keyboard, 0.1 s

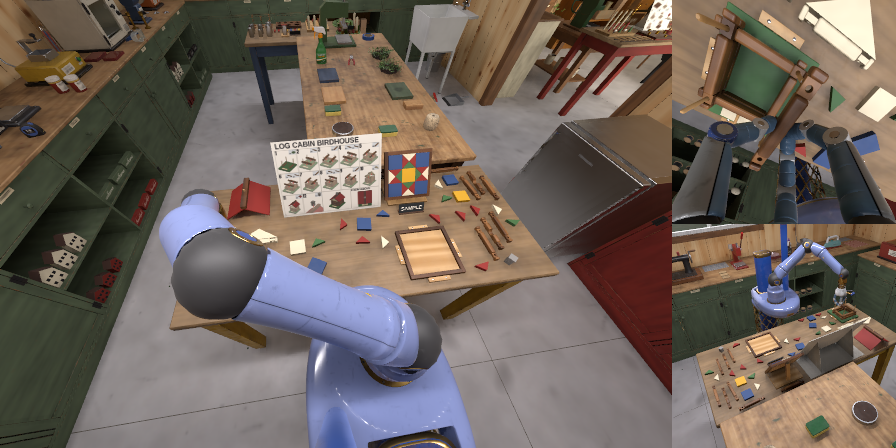R -307 637 314, -3 100 -3, 99 3 15, 9, tips 0 -17 145, 5 8 141, -5 8 142. Base. Head -8 55. Camera 768, 0 82 57, 100 0 0

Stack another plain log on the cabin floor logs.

> a1 f3 z11
